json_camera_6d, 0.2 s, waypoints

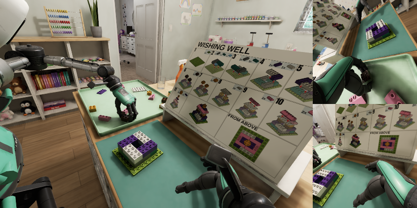R 97 180 364, -51 37 77, 71 -31 63, 96, tips 15 -12 123, 21 106 124, 4 106 125, -13 107 122, -28 104 102. L -143 61 656, -5 88 48, -88 -26 39, 42, tips 15 -19 124, 24 -75 126, 6 -75 126, -10 -40 66, -22 -40 59. Camera 393, 4 -88 -48
{"right": {"position": [0.097, 0.180, 0.364], "rotation": [-0.474, -0.874, 0.108, 0.715, -0.310, 0.627], "gripper": 0.096, "thumb": [0.015, -0.012, 0.123], "index": [0.021, 0.106, 0.124], "middle": [0.004, 0.106, 0.125], "ring": [-0.013, 0.107, 0.122], "little": [-0.028, 0.104, 0.102]}, "left": {"position": [-0.143, 0.061, 0.656], "rotation": [-0.464, 0.407, -0.787, -0.885, -0.259, 0.387], "gripper": 0.042, "thumb": [0.015, -0.019, 0.124], "index": [0.024, -0.075, 0.126], "middle": [0.006, -0.075, 0.126], "ring": [-0.010, -0.040, 0.066], "little": [-0.022, -0.040, 0.059]}}

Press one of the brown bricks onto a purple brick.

{"right": {"position": [0.097, 0.180, 0.364], "rotation": [-0.474, -0.874, 0.108, 0.715, -0.310, 0.627], "gripper": 0.096, "thumb": [0.015, -0.012, 0.123], "index": [0.021, 0.106, 0.124], "middle": [0.004, 0.106, 0.125], "ring": [-0.013, 0.107, 0.122], "little": [-0.028, 0.104, 0.102]}, "left": {"position": [-0.144, 0.058, 0.655], "rotation": [-0.464, 0.407, -0.787, -0.885, -0.259, 0.388], "gripper": 0.031, "thumb": [0.015, -0.024, 0.124], "index": [0.024, -0.069, 0.126], "middle": [0.006, -0.070, 0.126], "ring": [-0.010, -0.040, 0.065], "little": [-0.022, -0.040, 0.059]}}
